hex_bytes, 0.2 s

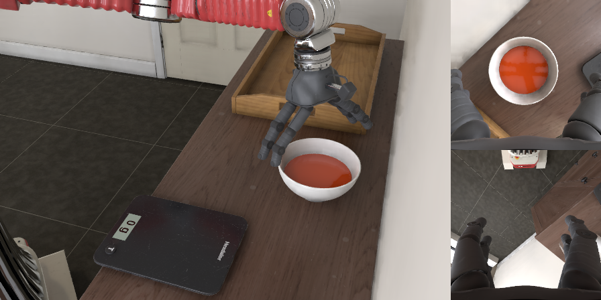R -481 344 332, 0 100 0, 90 0 43, 126, tips 18 -74 147, 18 74 147, -18 74 147, -18 -74 147. L 149 514 683, 11 98 -18, -86 0 -51, 126, tips 18 101 127, 18 -102 129, -18 -102 129, -18 102 129. Camera 618, -2 60 80, 100 3 0

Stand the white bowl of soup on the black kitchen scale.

8008008008008008000008008008008008008008008008008008008007F97F0831800800800000800800800800800800800800800800800800
